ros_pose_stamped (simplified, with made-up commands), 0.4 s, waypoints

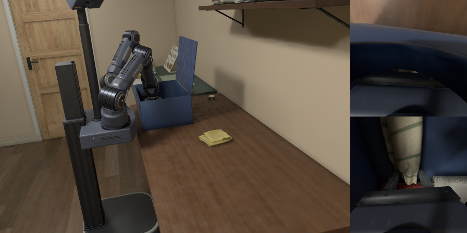R 322 219 26, 0 0 -100, 100 0 0, 56. L 321 432 25, 0 0 -100, 100 0 0, 56. Base. Camera 72 -1767 711, 18 93 -33, 97 -22 -8
right_pose: {position: {x: 0.3222, y: 0.2190, z: 0.0257}, orientation: {x: -0.706, y: -0.708, z: 0.000, w: 0.000}}
right_gripper: {position: 0.0562}
left_pose: {position: {x: 0.3214, y: 0.4319, z: 0.0254}, orientation: {x: -0.706, y: -0.708, z: -0.002, w: 0.002}}
left_gripper: {position: 0.0564}
base: {forward: 0.0000, left: 0.0000, turn_left: 0.000}

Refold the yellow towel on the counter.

right_pose: {position: {x: 0.3219, y: 0.2180, z: 0.1047}, orientation: {x: -0.706, y: -0.708, z: 0.000, w: 0.000}}
left_pose: {position: {x: 0.3218, y: 0.4341, z: 0.1042}, orientation: {x: -0.706, y: -0.708, z: 0.002, w: 0.000}}
